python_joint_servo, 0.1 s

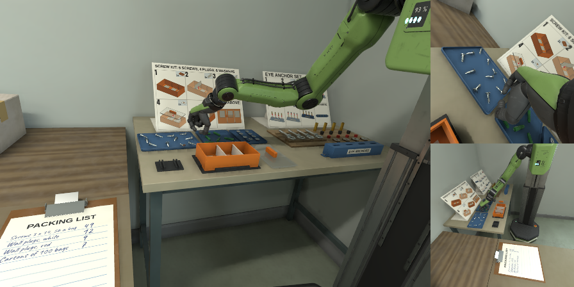R joints -2 36 99 -79 61, 438 -453 849, -4 -7 -100, 57 -82 4, 7, tips 18 31 107, 18 63 108, 7 43 74, -10 40 66. Torso joints 773. Base. Camera 555 384 1156, -20 -90 -37, -98 17 11
arm.servo_j([-0.040, 0.630, 1.724, -1.374, 1.067])
arm.gripper.move(0.007)
arm.move_thumb(0.018, 0.031, 0.107)
arm.move_index(0.018, 0.063, 0.108)
arm.move_middle(0.007, 0.043, 0.074)
arm.move_ring(-0.010, 0.040, 0.066)
torso.move(0.773)
base.move(0.000, 0.000, 0.000)

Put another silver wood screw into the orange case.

arm.servo_j([0.015, 0.659, 1.578, -1.317, 1.088])
arm.move_middle(0.007, 0.044, 0.074)
